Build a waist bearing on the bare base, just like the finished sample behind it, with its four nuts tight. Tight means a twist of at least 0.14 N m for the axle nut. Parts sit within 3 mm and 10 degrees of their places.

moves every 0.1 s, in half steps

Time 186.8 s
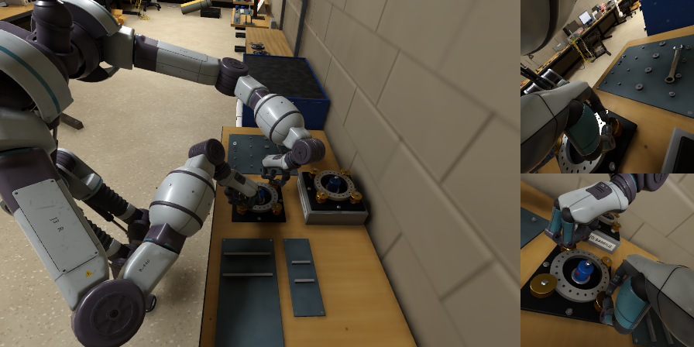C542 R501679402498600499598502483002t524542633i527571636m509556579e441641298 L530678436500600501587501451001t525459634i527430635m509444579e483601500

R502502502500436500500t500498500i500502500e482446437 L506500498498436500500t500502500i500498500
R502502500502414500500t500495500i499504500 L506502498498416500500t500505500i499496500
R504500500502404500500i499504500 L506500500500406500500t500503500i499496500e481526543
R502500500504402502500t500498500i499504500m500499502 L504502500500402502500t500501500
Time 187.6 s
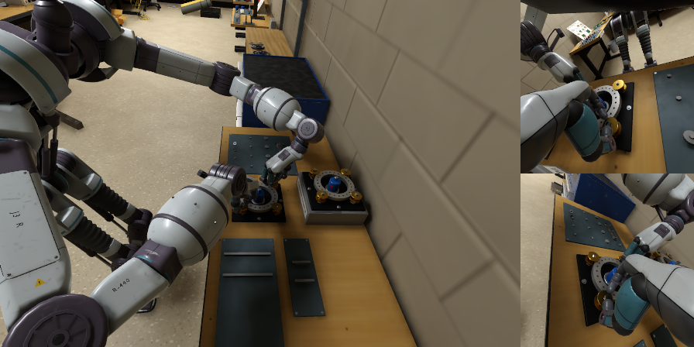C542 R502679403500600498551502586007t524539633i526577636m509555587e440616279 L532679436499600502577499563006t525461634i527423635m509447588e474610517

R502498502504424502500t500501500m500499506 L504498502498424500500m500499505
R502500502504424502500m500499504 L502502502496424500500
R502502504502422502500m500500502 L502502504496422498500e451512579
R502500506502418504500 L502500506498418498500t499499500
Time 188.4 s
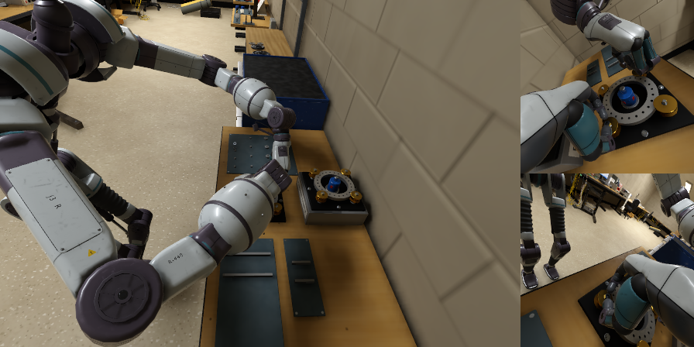C542 R502679404499600500443499582006t524540633i526577636m509555593e457614293 L532679437498600502474498596005t524460634i527423635m509446593e457613545

R498500504498418502500 L498500502498420496500e442564525
R498498504498416502500 L496502502498418496500e436600500
R496500504498416502500 L498500504500416496500e445594489
R498498502498434502500 L500498504500432496500
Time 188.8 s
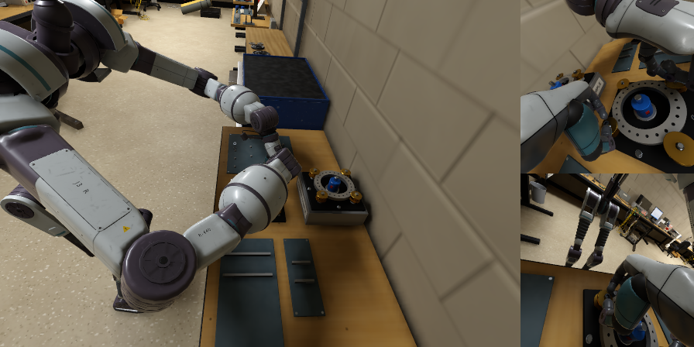C542 R501679405499600501407499538006t524540633i526577636m509555593e468613306 L532679438498600500425499566005t524460634i527423635m509446593e445629546

R500498500496464502500 L502496502500464496500
L500498498
hold
hold
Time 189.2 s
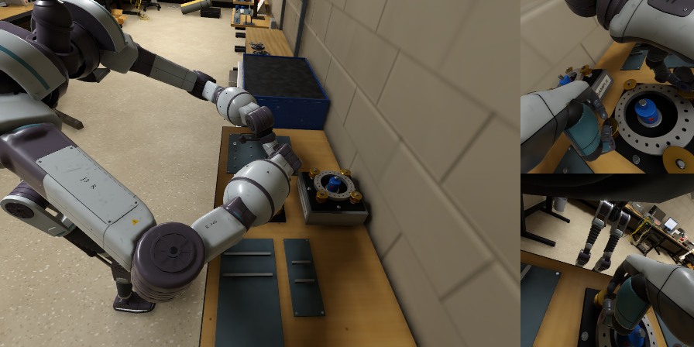C542 R502679404498600499404498529006t524540633i526577636m509555593e471612310 L532679438500600500419500559005t524460634i527423635m509446593e444632545

hold
Rt500501500i500498500 Lt500499500i500502500
Rt500505500i501495500 Lt500495500i500505500
Ri501495500
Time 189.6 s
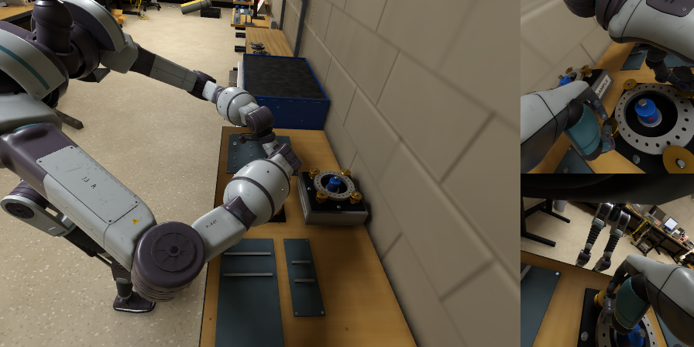C542 R502679404498600499404499529002t524542633i527574636m509555593e471612310 L532679438500600500420500559002t524458634i527426635m509446593e444632545

Ri501495500 Li500505500
Rt500503500i500500499 Lt500501499i500505500
Rt500499500i500499499 Li500505500
Rt500502499i500496498m500500499 Lt500499499i500501499
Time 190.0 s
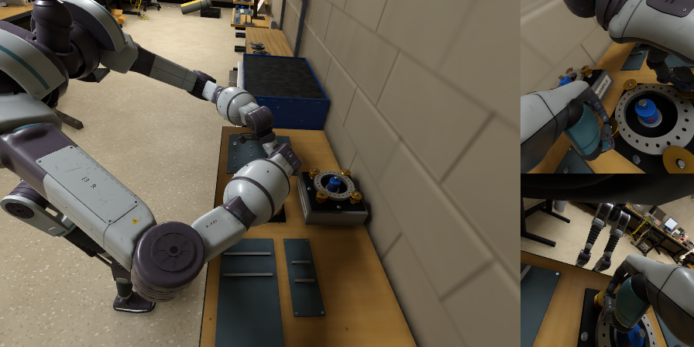C542 R502679404498600499404499529000t524544633i527573635m509555593e471612310 L532679438500600500420500560000t524458633i527430636m509446593e444632545

Rm500500497 Lt501496499i501502498m500500497
R500500500500506500500t501502499m500499496 L500502500500506500500m500501496
R502502500500534498500i501495498m500500496 L500502498500534500500t501495498i501503498
R502502500500564498500m500500496 L502504494500564500500m500500496
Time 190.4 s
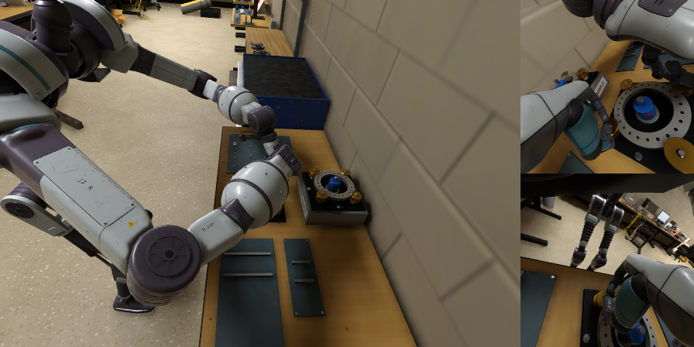C542 R502679405499600499410500543000t525544633i527571635m509554588e469612309 L532679438500600501430499571000t524457633i528429635m509446589e444630546

R502502498502580500500t500503498i501495498m500500497e452504435 L502502492500580500500i500504498m500500496e544434507
R502502498502582500500t500505498m500500497 L502502492500582502500t501494498i500505499m500500496e556416501
R502502498502582500500 L502502494500582502500t502493497i501505498m500500496e553438483
R502502498502582500500t500507497i501495498m500500497 L502502496498582502500t502491496i501505498m500500496
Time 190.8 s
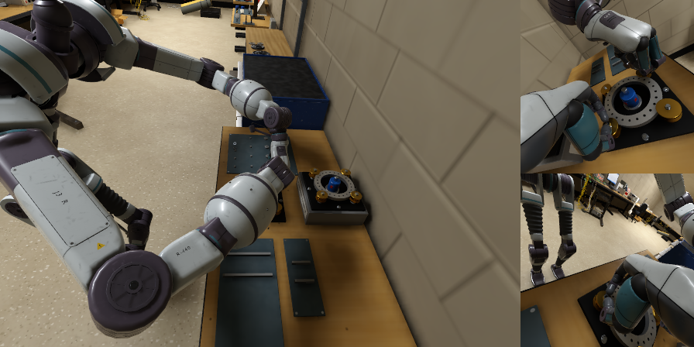C542 R502679404498600498448501586000t524543633i527570635m509555585e460613296 L532679437501600501480499598000t524458634i528431635m509446584e454617546

R502502496502584498500 L500502494498584502500i501506498m500500496
R502502496502586498500i501494497m500501497 L498502494500584502500t501490496m500500497
R500504496502586498500t501508496m500501497 L498502494500586502500i501507497m500499497e552490429
R500502498502582498500e446508457 L498502494500584502500t501489495
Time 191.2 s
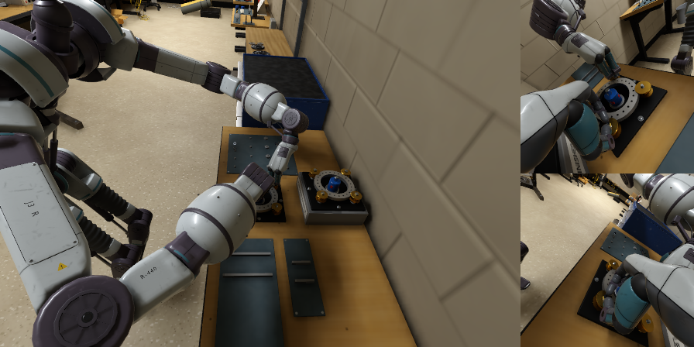C542 R503679403498600498506502600000t524543633i527570635m509555581e449612284 L532679436500600500539500592000t524458634i527431635m509445580e463617534

R500502498502578498500e448524469 L498502496502580502500
R500502498502576498500t501509496i501493497m500500498 L498502496502576500500
R498502498502576498500 L496502496502576500500
R498502500500578498500 L496502496502578500500
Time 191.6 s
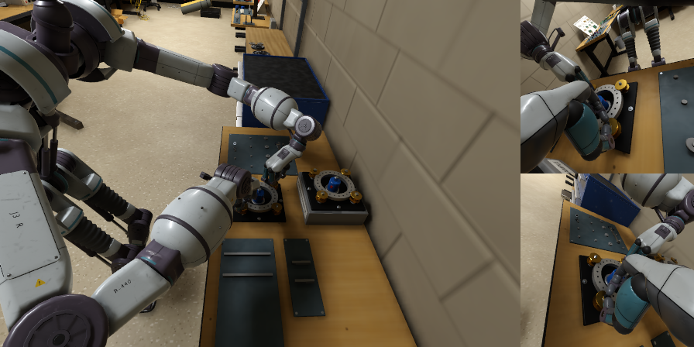C542 R503679403498600499557502582000t524543633i527570635m509556579e440616280 L531679436500600499581500559000t524458634i527431635m509445579e471614520

R498502500500578498500 L496502496504580500500e540474426
R498504500500584498500 L496502498504586500500
R498504500500594498500 L496502498504594500500
R496502500498604498500 L496502500502602500500e530468436
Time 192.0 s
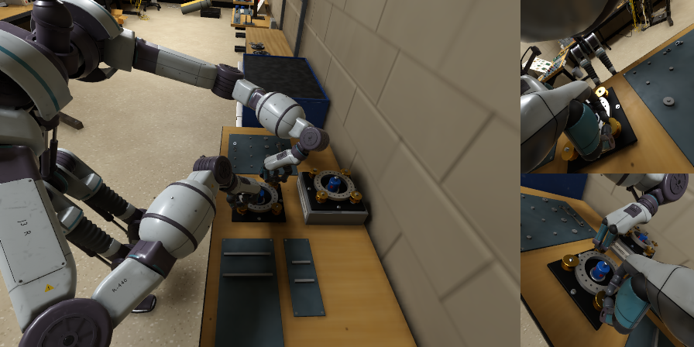C542 R502679402498600501594502534000t524543633i527570635m509555579e437627283 L530679436500600500600500500000t525458634i527431635m509445579e478609507

R496502500498608498500 L496504500502606500500
R496502502496606498500e536576596 L496504502504606500500e520462463
R498502502496576500500 L496502502504576500500
R502502502496534500500
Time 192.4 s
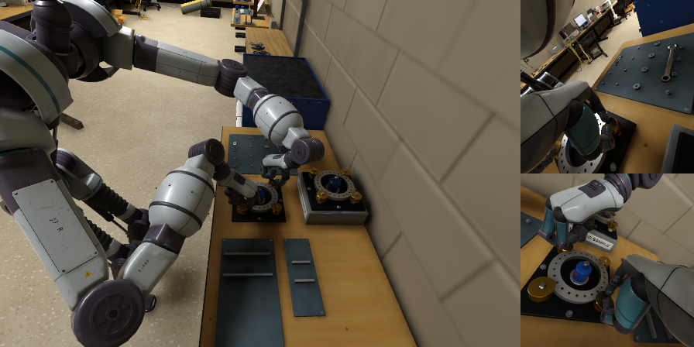C542 R501679401498600501596502473000t523543633i527570635m509555579e441641299 L530678436500600500582500442000t525458634i527431635m509445579e482602500

R502502502 L498502498502508500500
hold
Rt502508496i501495497 Lt500491496i501505498m500499499
R502502502498498500500t501503499i501498499e508492498 L498502498500496500500t500496498i501502499
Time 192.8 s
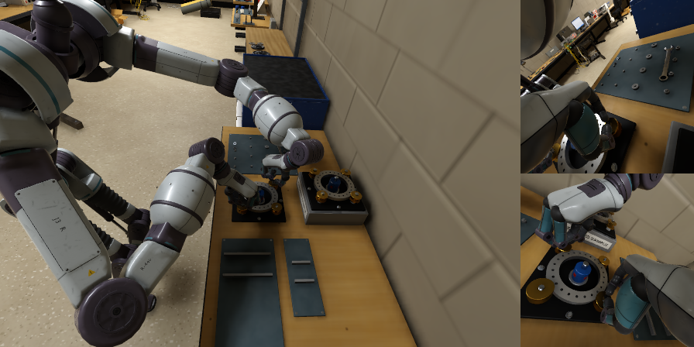C542 R501679401499600500596501473000t523543633i527570635m509555579e441642300 L530678436500600501581501442000t525458634i527431635m509444579e483602500

R502500502498494500500t500499500i500501500e506490494 L500502498500492500500t500501500i500499500m500501500e502490500
R502500502500486500500 L500502498500486500500m500501501e502490500
R502500502500478502500t500499500 L502500498500478500500t500502500
R500502500500454502500t500498500i499502500 L504502498500456500500t500502500i500498500m500500502
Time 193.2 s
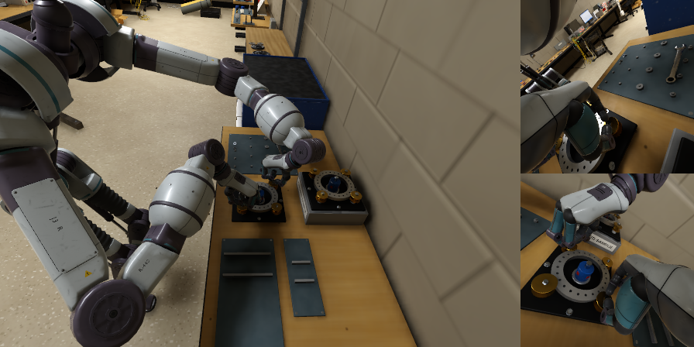C542 R502679402498600499599502485001t523542633i527570635m509555579e442639298 L530678436500600501588500452001t525459634i527429635m509445580e483601500

R502502500500428500500t500497500i499503500 L506502498500430500500t500504500i499494500m500501505
R502500500502410500500t500496500i499506500m500499503e477426418 L506500500500410500500i499493500e484526533
R502500500504402500500m500499504 L504500500500402500500t500501500m500500504
R504498500504404500500t501500500m500500507 L504500500498404500500i500498500m500500506
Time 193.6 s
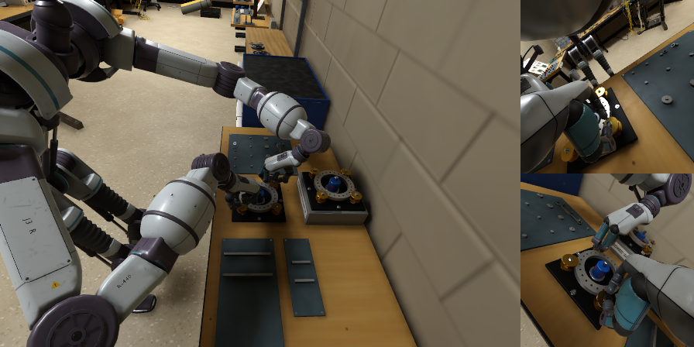C542 R502679402499600498589502546007t523538633i526576635m509554582e438627285 L531679435500600502599500514007t525461634i526422635m509446585e480606505

R502500502504410502500m500500508 L504502502498410500500m500500506e470524568
R502500502504418502500m500500508 L504500504498418500500t499499500i500501500m500500506
R502500502504422502500m500500506 L504500504496422500500
R502500502504422502500m500500504 L502502502496422500500m500499503e459520576
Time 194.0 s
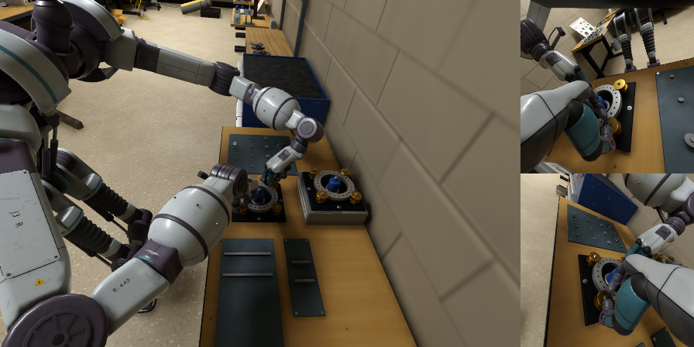C542 R502679403499600498548502588006t524539633i526577635m509554591e440616279 L532679436500600502575499566005t524460634i526423635m509446591e474611518

R504498502504424502500 L504500502498422500500
R502500502502424502500 L502498504498424498500
R500502504502420504500 L502500504498422498500
R500500506500416504500 L502500504496416498500e447508579
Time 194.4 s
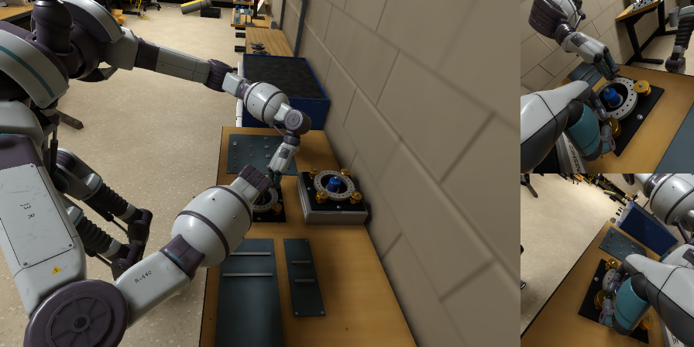C542 R503679403499600499495501600006t524539633i526577635m509554592e447612283 L532679436499600502529498596006t524460634i526423635m509445593e465613533

R500498506500414502500 L502500504496414498500
R498500504500414502500e559504560 L498500506498416498500
R498500504500416504500 L496500504498418498500
R498498502498418504500 L498498502498418498500e448536539
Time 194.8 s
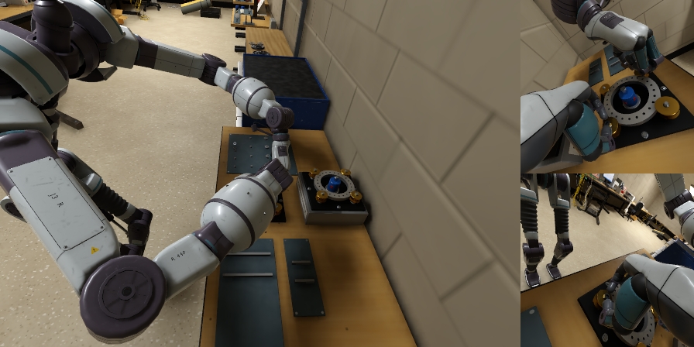C542 R502679404499600501440499580006t524539633i526577635m509554592e458613294 L532679437499600502470498595006t524460634i526423635m509445593e456613546

R496500502498418502500 L498502502498418498500e437584516
R496500502498416502500 L498502504498418496500e434608496
R498500504498418502500 L500500506500418496500
R498500502496442502500 L500498502500442496500
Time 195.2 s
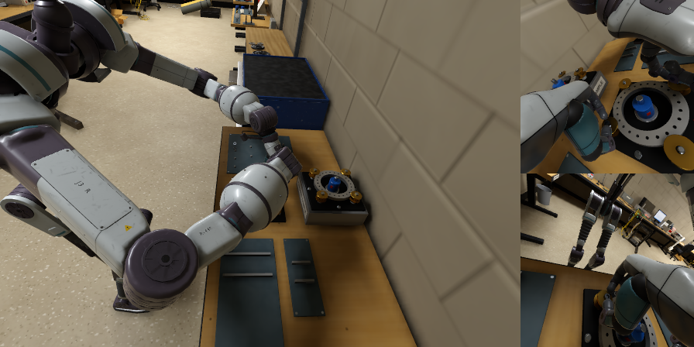C542 R502679405499600501406499535006t524539633i526577635m509554592e468613307 L532679438498600500423499564006t524460634i526423635m509445593e445629546

hold
R500500498498494500500
L500500500502500498500
L500500500
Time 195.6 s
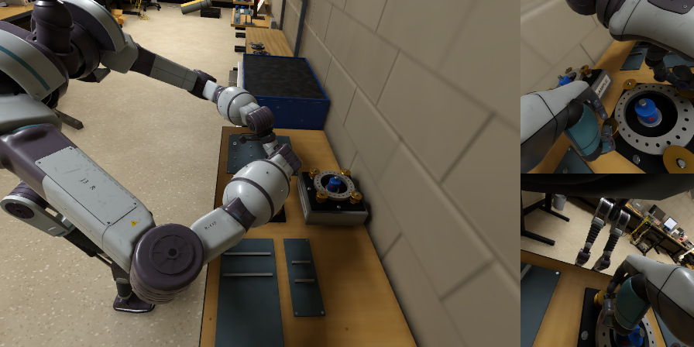C542 R502679404499600500404499530006t524539633i526577635m509554592e470612310 L532679438500600500420499560006t524460634i526423635m509445593e444631546

Rt500501500i500499500 Lt500499500i500501500
Rt500505500i500495500 Lt500496500i500505500
Ri501495500 Lt500495500
Rt500504500i501495500 Li500505500
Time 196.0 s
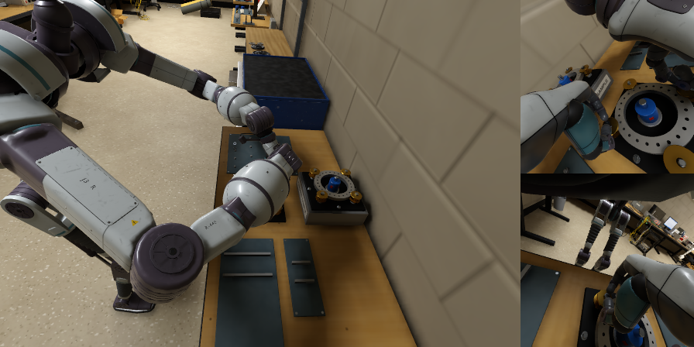C542 R502679404499600500404499530000t524543633i527573636m509554592e470612310 L532679438500600501420500560001t524458634i527427636m509445593e444631546

Rt500503500i500500499 Lt500501500i500505500
Rt500503500 Li501505500
Rt500503500i500501500 Lt500500499i500501499
Rt500504500 Lt501496498i501503498m500500498
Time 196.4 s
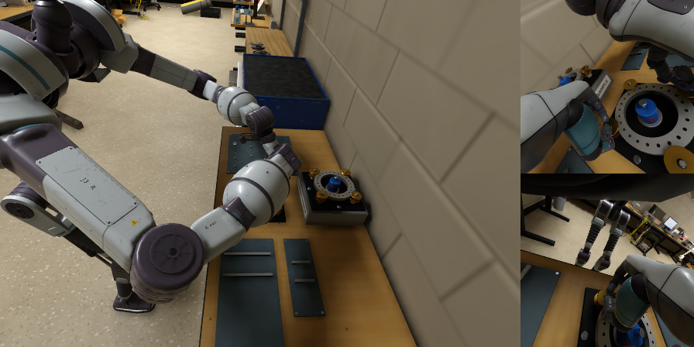C542 R502679404499600500404499530000t524546633i527574635m509554593e470612310 L532679438500600501420500560000t524458634i527430636m509445593e444631546

Rt500501499i500497499 Lm500500496
Rt501501498i501496498m500500497
R498502500500502500500t501502498i501495498m500500496 L498502500500502500500m500500496
R500502500500526500500e489498481 L500502498500526500500
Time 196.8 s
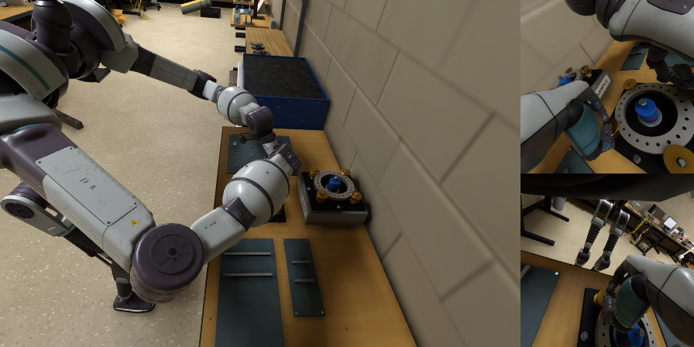C542 R502679405499600500405499531000t524545633i527573635m509555589e470612310 L532679438500600500421500561000t524457633i528430635m509445588e444631546

R500502500498558500500t500504498m500500496 L500502496500558500500m500500498
R500502500500578500500t500505498i500495498m500500496 L502502492500578500500e536446504
R500502500502582500500t500506498m500500496 L500502492500584500500t501495498i501504498m500500498e552424501
R502502500502582500500t501507497m500500497 L500502494500582500500e553436485
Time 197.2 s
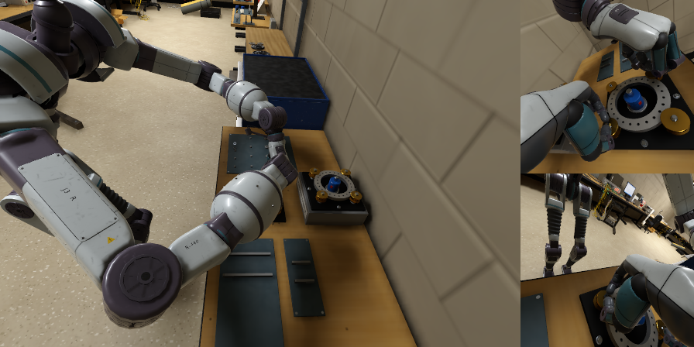C542 R502679404499600498434500575000t524544633i527571635m509555585e463613300 L532679437501600502464499593000t524458633i528431635m509445586e451621547

R502504500502582500500t501508497i501495498m500500497 L500502496498582502500t501493497i500504498m500500497
R502504500502582498500t501509496m500501497 L500500496498582504500t501492497i500505498m500500497
R500504498502584498500i501494497m500501497e444490439 L500500494500586502500m500500497
R500504498502586498500 L500500494500586500500t502491496i501506497m500500497
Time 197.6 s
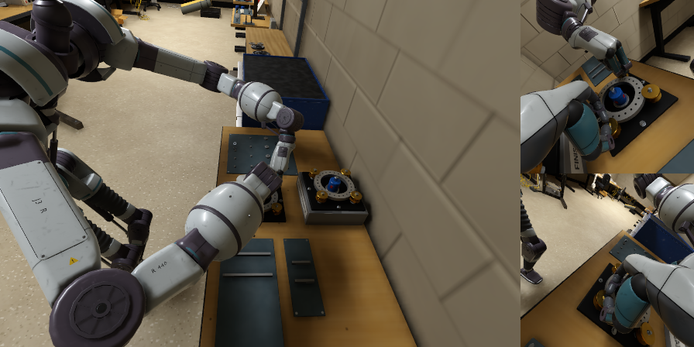C542 R503679404498600498487502599000t524544633i527571635m509556581e452612287 L532679436501600501522499598000t524458634i527431635m509445583e459617538

R500504500502584498500e447504455 L498502494500584502500
R500504500502580498500t501510496m500500498e446528467 L498502496502580502500t501490496i501507497m500499497
R500504500502578498500 L498502496502578502500e550478427
R500504500502576498500 L498502496502578500500
